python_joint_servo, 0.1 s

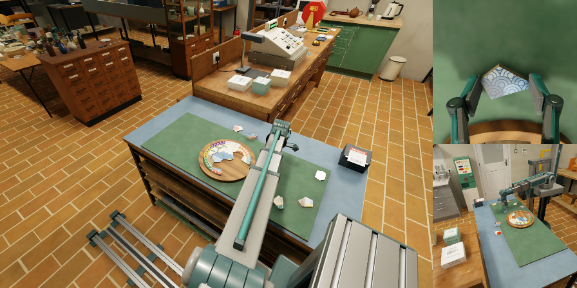R joints 78 87 91 91 0 -87 73, 180 -628 830, 0 0 -100, -48 88 0, 60. Torso joints 605. Base. Camera 4 102 1601, 43 -60 -68, -81 -59 0
arm.servo_j([1.366, 1.513, 0.091, 0.091, 0.000, -1.513, 1.272])
arm.gripper.move(0.060)
torso.move(0.605)
base.move(0.000, 0.000, 0.000)

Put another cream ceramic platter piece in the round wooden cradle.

arm.servo_j([1.363, 1.547, 0.090, 0.090, 0.000, -1.547, 1.267])
arm.gripper.move(0.054)
